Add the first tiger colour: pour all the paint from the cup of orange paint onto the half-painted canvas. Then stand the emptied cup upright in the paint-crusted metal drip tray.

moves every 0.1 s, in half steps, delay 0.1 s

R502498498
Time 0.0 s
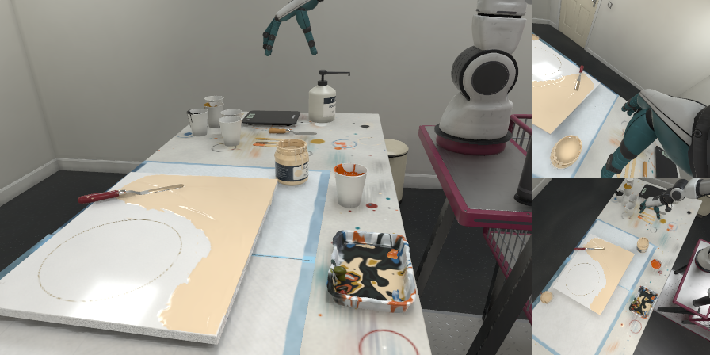C525 R518535512500600500402500519096t515488623i521606624m504606625r487607622e630443490

R503500494502502498500
R504502488504504497500
R503508478507506495500
R504516466511510491500
R506524452518516488500
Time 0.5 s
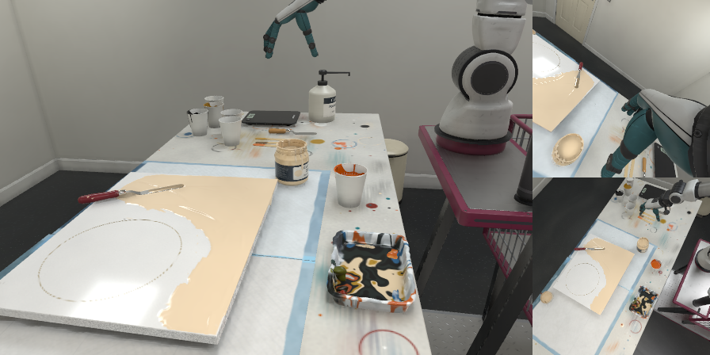C525 R518537509503600503403502523096t515488623i521606624m504606625r487607622e630443490

R507532444522518485500
R508538439524522483500
R506538440524522483500
R504540438526522483500
R504544438526522483500
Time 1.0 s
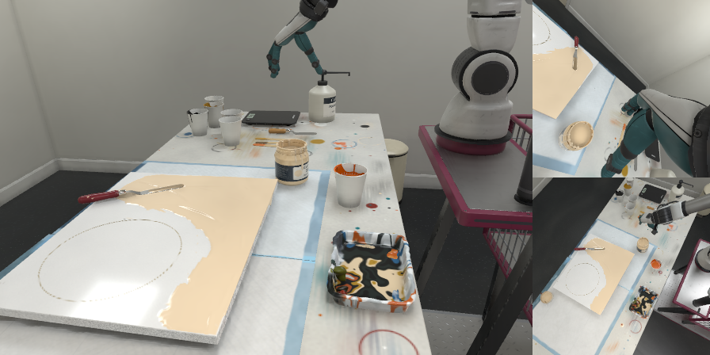C525 R520546496520596521409510541096t515488623i521606624m504606625r487607622e620443489

R504546438524522483500
R506550436525522481500
R506552438525522481500
R506554438525522481500
R508556439525524481500
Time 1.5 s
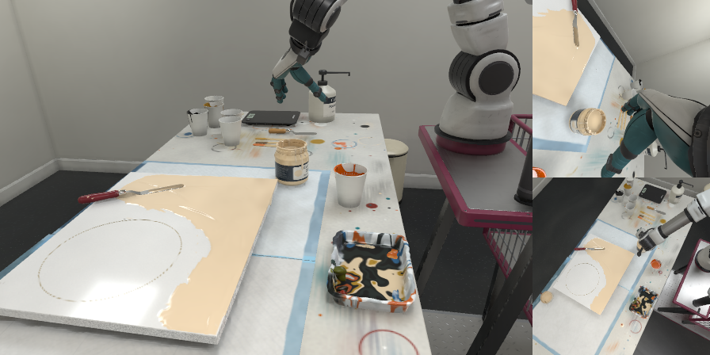C525 R522559480540584536421512561096t515488623i521606624m504606625r487607622e593450486

R508556440525522481500
R508558440525522481500
R508562439525522481500
R507560442524522483500
R507562444524522483500
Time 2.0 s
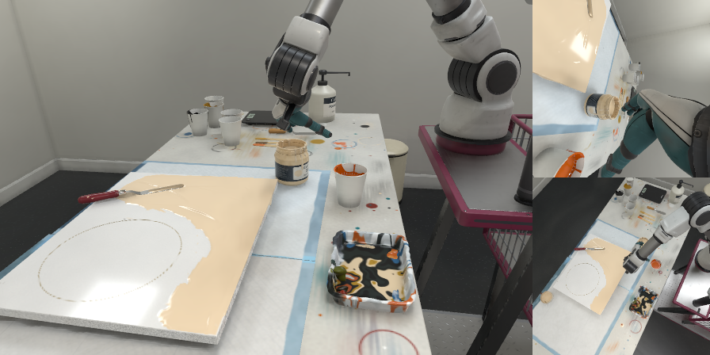C525 R525575465561567542438508578096t515488623i521606624m504606625r487607622e565467472

R507558448522520485500
R504550456518516486500
R504538466513512490500e460566469
R503524480509508493500
R504512488
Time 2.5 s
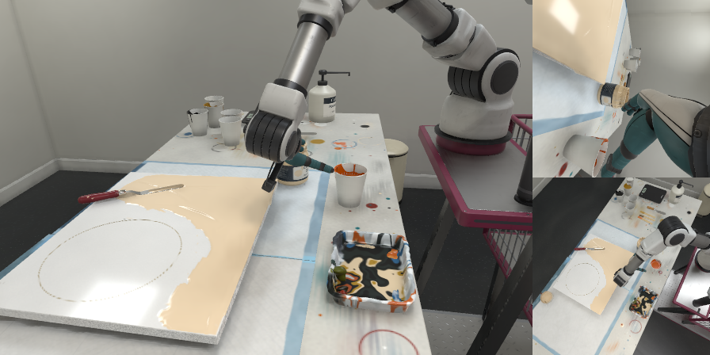C525 R526587454575551542450500587096t515488623i521606624m504606625r487607622e549489458

hold
R502496500500500500500
hold
hold
R502498500
hold
R502496500
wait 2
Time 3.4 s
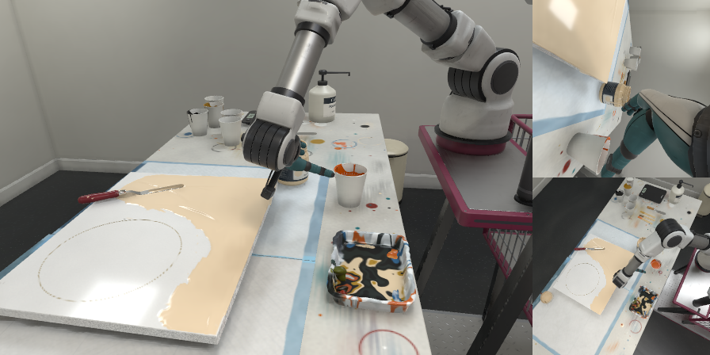C525 R526588453576550542451500587096t515488623i521606624m504606625r487607622e548492457

R504498501
R508502501
R516508504
R529520510
R540530515
R551540523
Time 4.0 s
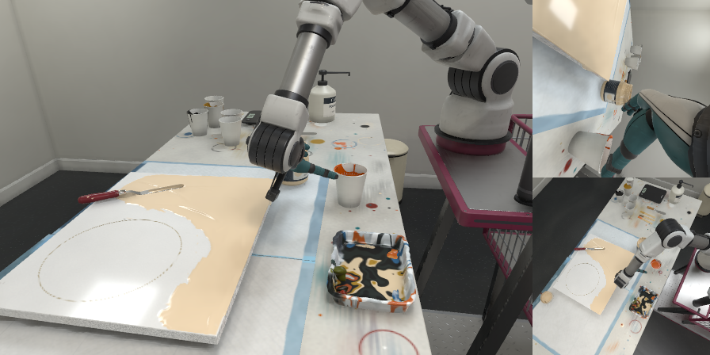C525 R529591454575550542451500587096t515488623i521606624m504606625r487607622e548492457

R555542527
R555538527
R550532523
R542526518
R532520514e493506507
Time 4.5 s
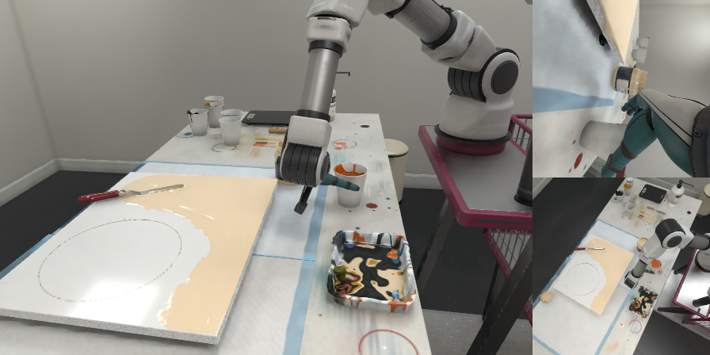C525 R543601460576550542451500587096t515488623i521606624m504606625r487607622e548492457

R523512511e493506507
R513506506
R508502501
R504500501
hold
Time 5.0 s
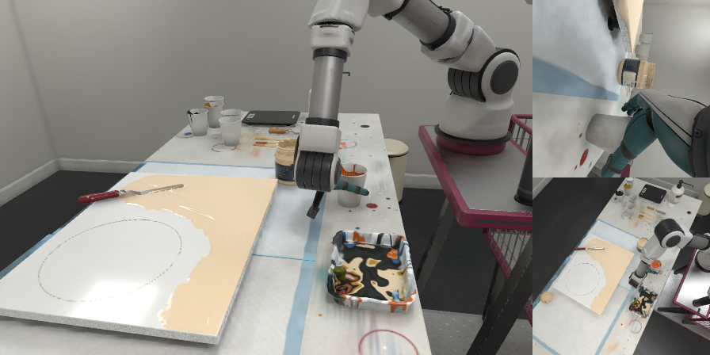C525 R548605463575550542451500587096t515488623i521606624m504606625r487607622e547493457

hold
Rt500504501i500495501m500495500r500495500
hold
Ri500493501m500495500r500495500
Rt500506500i500494500m500495500r500495500
Rt500506500m500495500r500495500
Rt500506500i500496500m500495500r500495500
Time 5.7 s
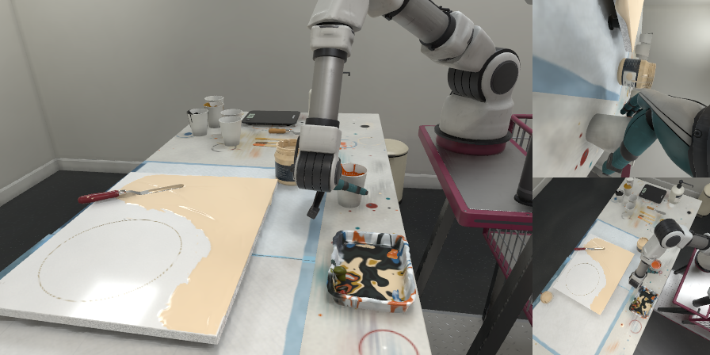C525 R548605463575550542451500587087t515495624i521596626m504599625r488599622e547493457

Rt500506500i500495500m500495500r500495500
Rt500506500i500495500m500495500r500495500
Rt500506500i500496500m500495500r500495500
Rt500506500i500495500m500495500r500495500
Rt500506500i500495500m500495500r500495500
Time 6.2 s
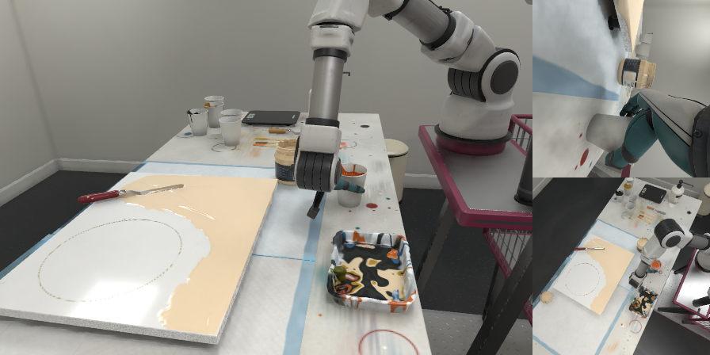C525 R548605463575550542451500587071t515504624i521589625m504591625r488591622e547493457

Rt500505500i500495500m500495500r500495500
Rt499500500i500495500m500495500r500495500
Rt500499500i500495500m500499500r499500500
Ri500495500m500501500r500501500
Rt500503500i501500500m500499500r500499500
Rt500508500i500498500m500498500r500499500
Rt500513500i500495500m500496500
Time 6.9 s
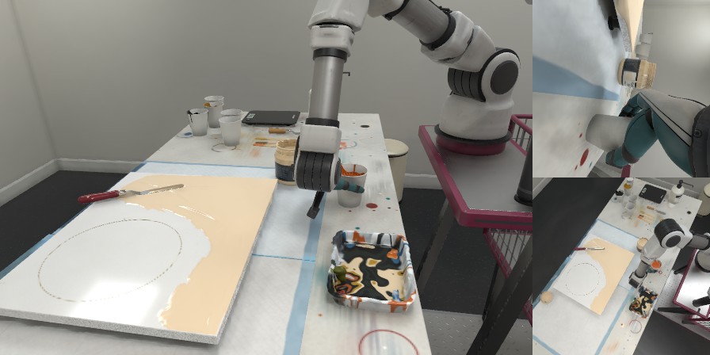C525 R548605463576550542451500587063t515506624i521582625m504586625r487587622e547493457

R502494500t500514500i499493500r500498500
R502486500m500496500
R500472498t500513499i500492499m500495499
R497460496i500492499r500497500
R485446488500496500500m500495499
R473438478500490500500
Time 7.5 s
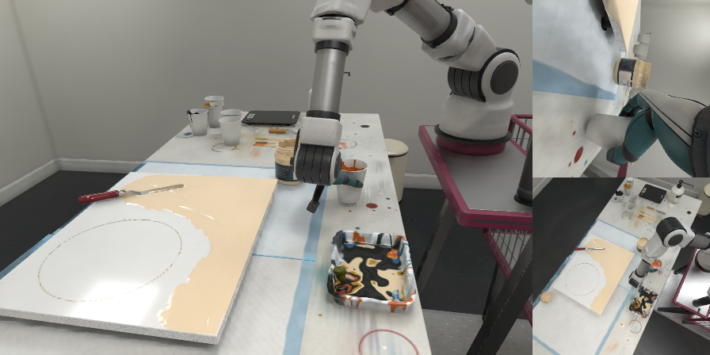C525 R547601462575550542451500587059t516509624i521581625m504584625r487585622e549490458

R462440467500480500500
R455448460500470500500
R453458460500462500500
R457466462500460500500t498510500r501498500e512494481
R458472464500460500500e510496485
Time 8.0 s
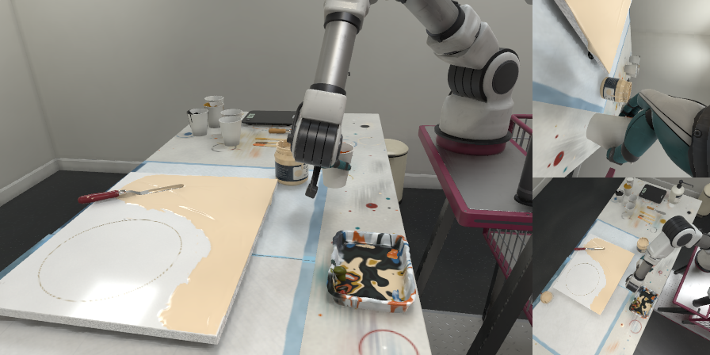C525 R537587454565550557434500575057t516510624i521581625m504584625r487584622e555483455

R460478463500460500500t498513499i499491499m500495500r500498500
R462480463502460500500
R464482467500462500500
R462484467500460502500
R462486469500460502500
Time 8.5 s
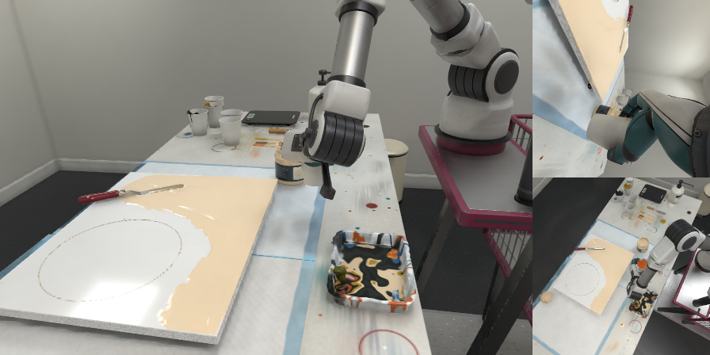C525 R525582446542550576412500548055t515511625i521579625m504582625r487584622e558482451

R464488469500460500500
R462490469500460500500
R462490467500460500500
R460492467500460502500
R460492469498462502500r500498500e501494508
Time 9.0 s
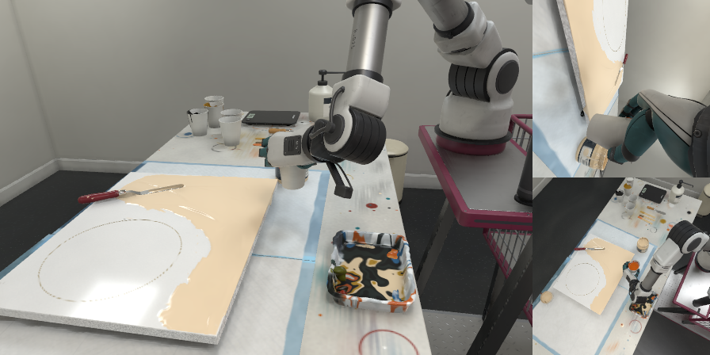C525 R513580438512550586401500513054t515511625i521579625m504582625r487583622e562480449

R460494469498462500500
R458494468500460500500
R458494466500460500500
R456494468500460500500
R456496468498460500500
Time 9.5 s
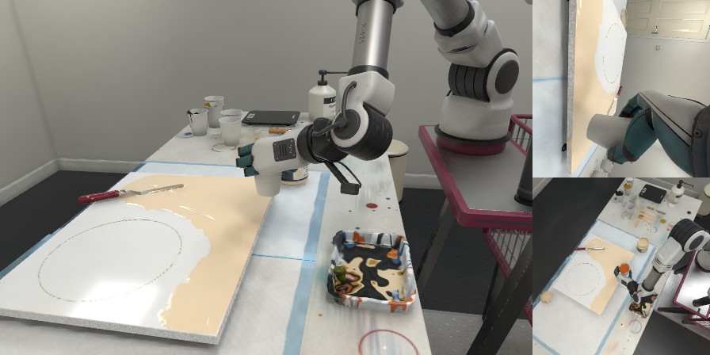C525 R500579428481550585402501478054t515511625i521579625m504582625r487583622e562478450

R456496466498460502500
R454496464498460502500
R452496464500462500500
R448498463498462500500
R443498460496460499500
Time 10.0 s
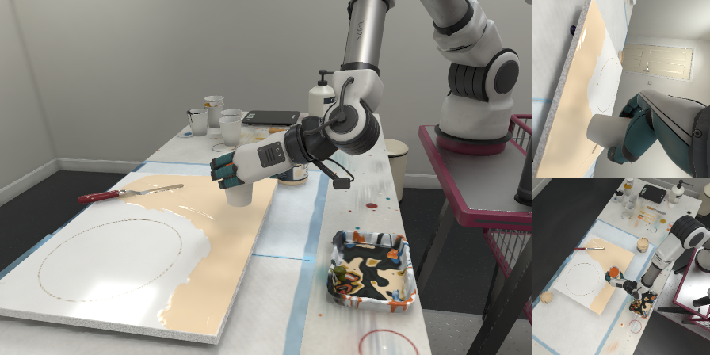C525 R487578418453550573416500446054t515511625i521579625m504582625r487583622e562477453

R437500460494460497500
R433502457492460497500
R428502452491460495500
R420504449487464492500
R414504447485470492500
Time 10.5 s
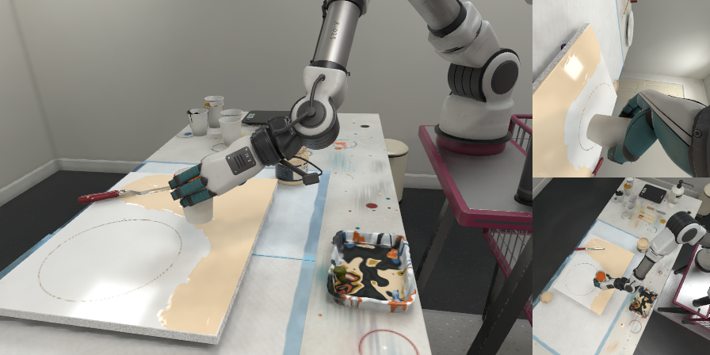C525 R469580406432554550441499420054t515511625i521579625m504582625r487583622e556480459

R418506447483480492500
R424508450483488492500
R435506459485494492500
R450504469489498493500
R465500477491500495500
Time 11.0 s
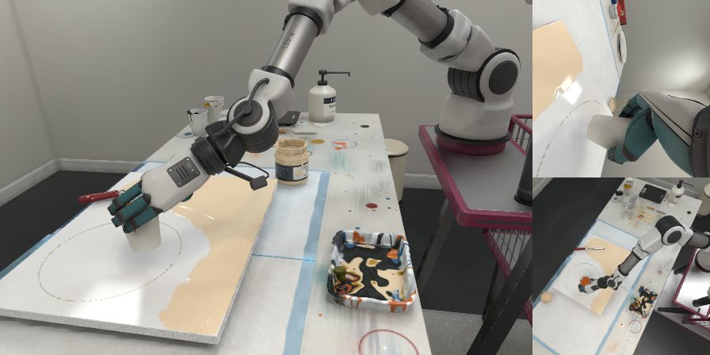C525 R448583391430565531454493411054t515511625i521579625m504582625r487583622e546493460

R476498483493500495500
R485498490494498497500
hold
R500496500t501514498m500495499
hold
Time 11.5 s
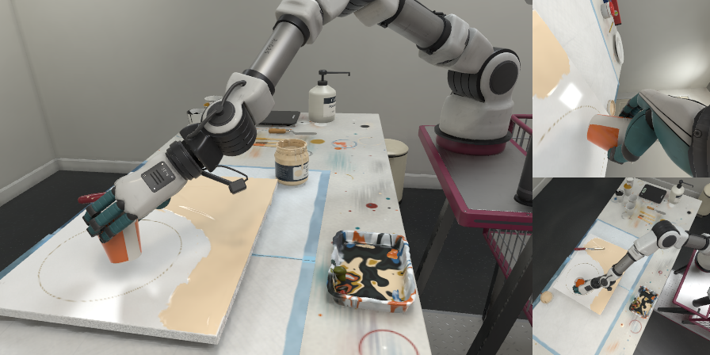C525 R442584388433569527454490412054t515511625i521579625m504582625r487583622e543498458

hold
R502494500496500498500
R502492502493500493500
R502490502487500490500
R502490502482502486500
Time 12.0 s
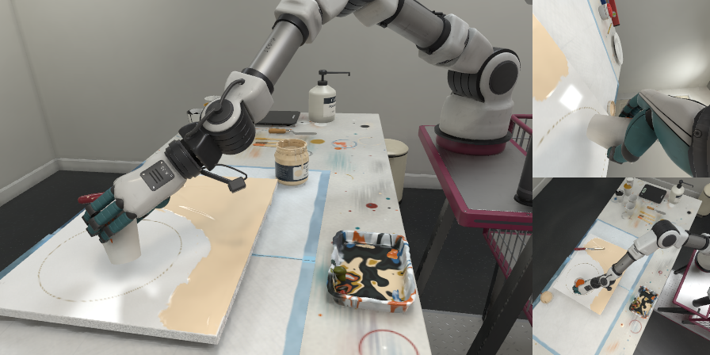C525 R442584387434571525454488412053t516512624i521579625m504582625r487582622e543497459

R501492504478502481500
R502492502474500481500
R499492504474500481500
R499494504476500481500
R500494502478498483500
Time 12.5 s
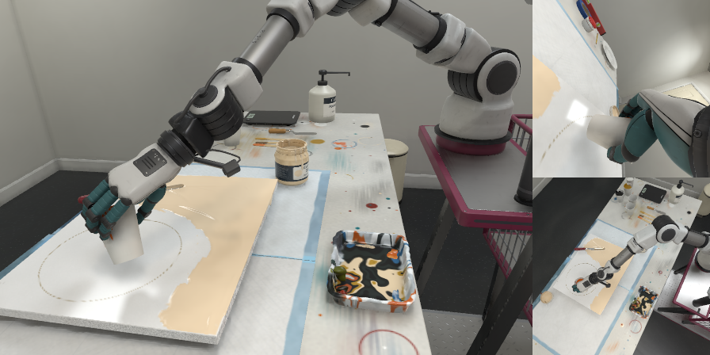C525 R442583387447584510451479416053t516512624i521579625m504581625r487582622e541497465

R499496506480500483500
R499498508480500485500
R499498504482500486500
R497500510482500486500
R500496500482500486500
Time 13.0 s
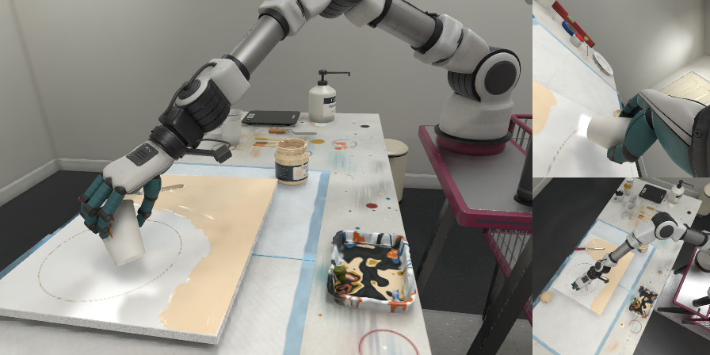C525 R442584388460592494447471420053t516512624i521579625m504581625r487582622e540498469

R495500509482500486500
R498498504482500486500
R496500512482500486500
R497498510482500486500
R495496509484500486500e488516513
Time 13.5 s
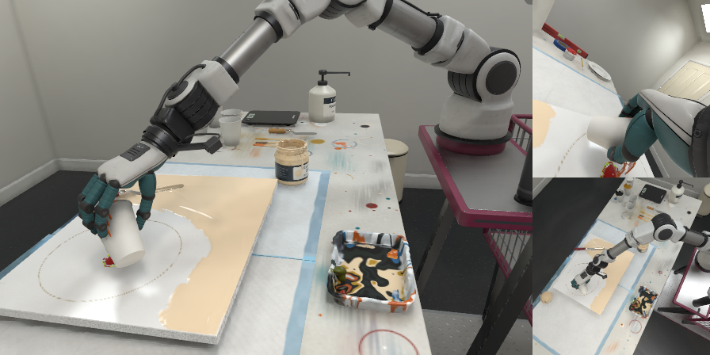C525 R441584388473594478443466425053t516512624i521579625m504581625r487582622e539500468

R495494507482500486500e488518513
R495492507482500486500e489518511
R495492507482500486500e489518511
R495490509481500488500e491518511
R494490511482500486500e490518513
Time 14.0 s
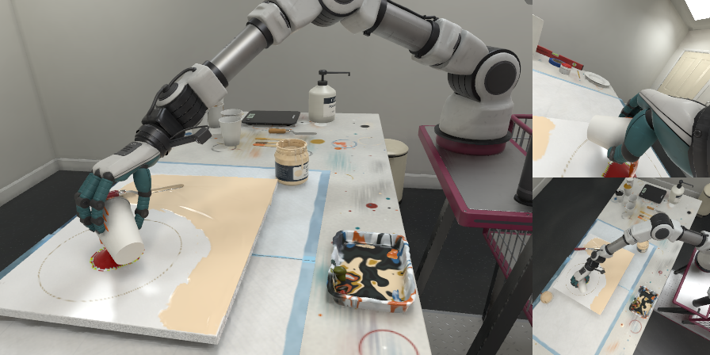C525 R440584390485592463438462431053t516512624i521579625m504581625r487582622e537504471

R494490511482500486500
R495490509482500486500
R493490511480500485500
R492490513480500483500
R492490513478500481500
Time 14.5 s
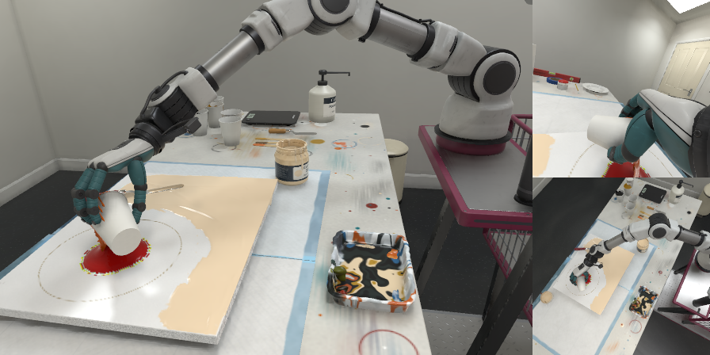C525 R438582392497585448433459438053t516512624i521579625m504581625r487582622e534508475

R490488513476500481500
R488492517474500481500
R488492517474500481500
R488492517473500478500
R488490517471500476500
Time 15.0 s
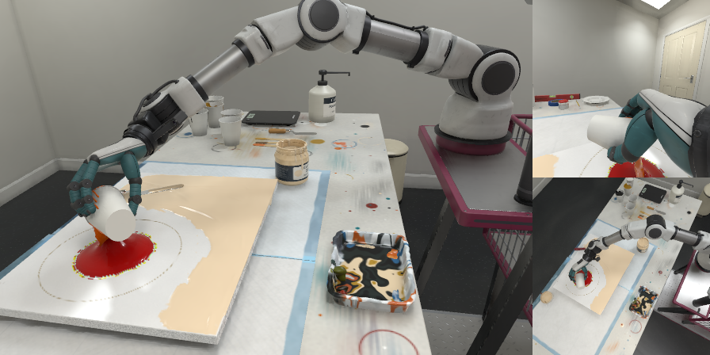C525 R436579395511572431426460446053t516512624i521579625m504581625r487582622e530517479

R488490519473500478500
R488490519473500478500
R488490517471500478500
R488490517471500478500
R490492515475500479500
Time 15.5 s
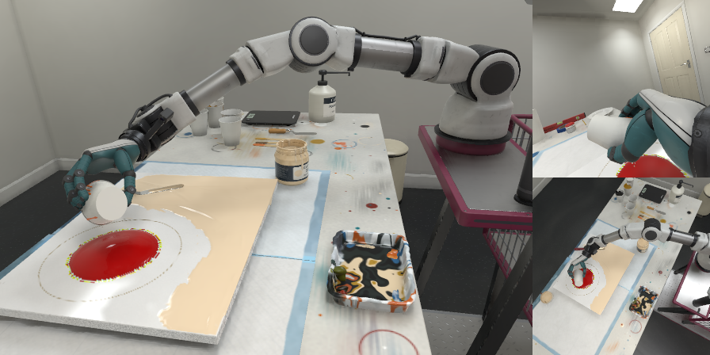C525 R432576399524548416418464456053t516512624i521579625m504581625r487582622e527530482

R493494511478500481500
R495496507483500488500
R497496506489500493500
hold
R502498500
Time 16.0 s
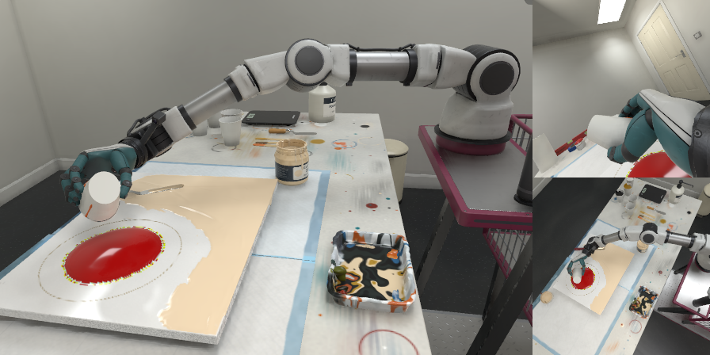C525 R430575402529529409413469462053t516512624i521579625m504581625r487582622e525540483

hold
hold
hold
hold
hold
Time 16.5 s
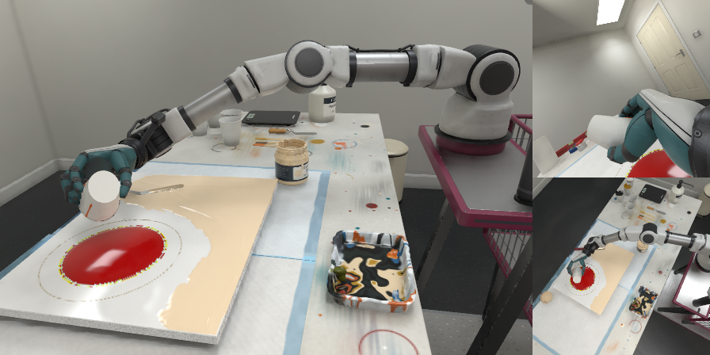C525 R430575402529528409413469462053t516512624i521579625m504581625r487582622e525541483

hold
hold
hold
hold
hold
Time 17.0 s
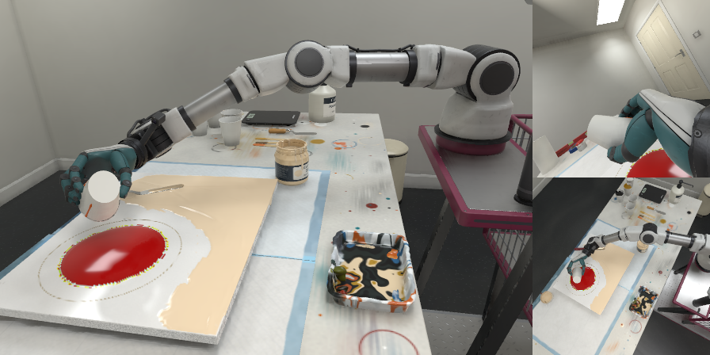C525 R430575402529528409413469462053t516512624i521579625m504581625r487582622e525541483

hold
hold
hold
hold
hold
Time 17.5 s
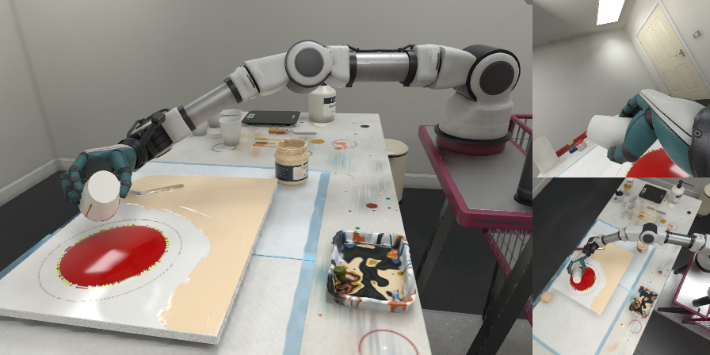C525 R430575402529528409413469462053t516512624i521579625m504581625r487582622e525541483

hold
hold
R504496499504500502500
R507498495507500505500
R509498493513500510500
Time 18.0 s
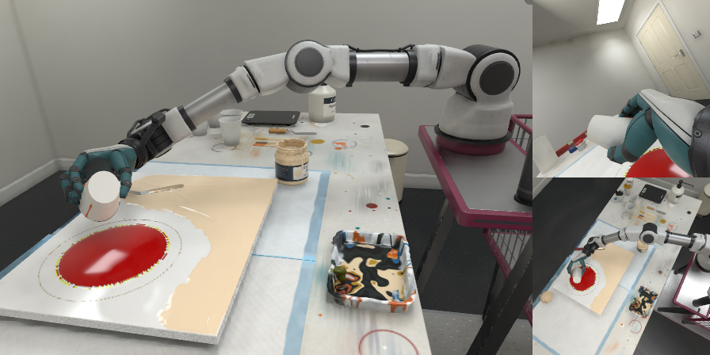C525 R430575402529529409413469462053t516512624i521579625m504581625r487582622e525540483

R509498491516500514500
R512498485524500519500
R514504482527500524500
R519502480529500526500e511446495
R519504480531500524500e513446494
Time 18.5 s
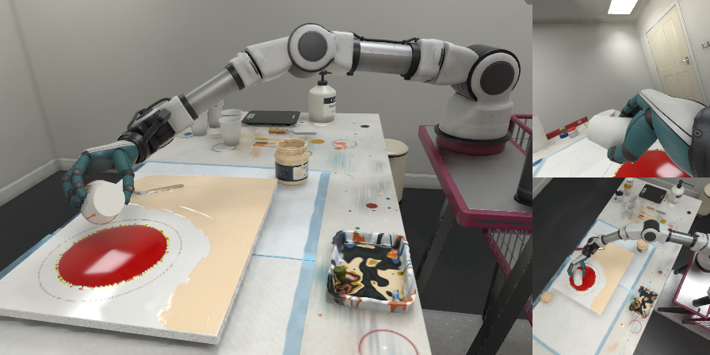C525 R432577399524548416418463456053t516512624i521579625m504581625r487582622e526530481

R519502480531500524500
R519502478531500526500
R519504480531500524500
R517506480531500524500
R519506480531500526500
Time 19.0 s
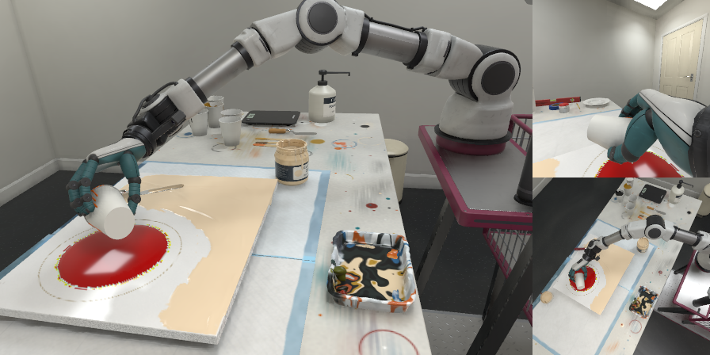C525 R436580395510573432426459446053t516512624i521579625m504581625r487582622e530516478

R518504482531500526500
R516504484531500524500
R516506484531500524500
R516508484531500524500
R516506484531500524500
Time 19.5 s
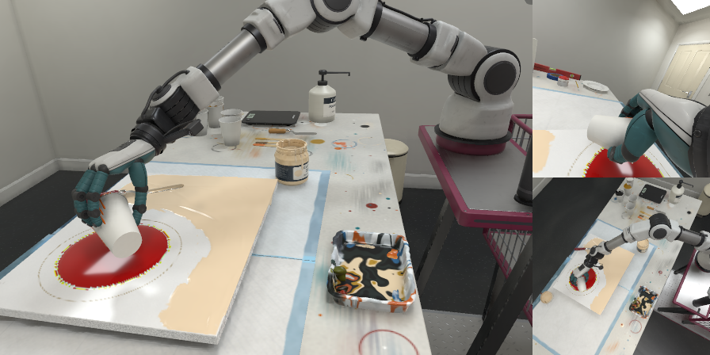C525 R439583391491589455436461434053t516512624i521579625m504581625r487582622e535506473

R514504486531500524500
R512498487531500526500
R512494485531500526500
R511492489529500524500
R513492490531500524500
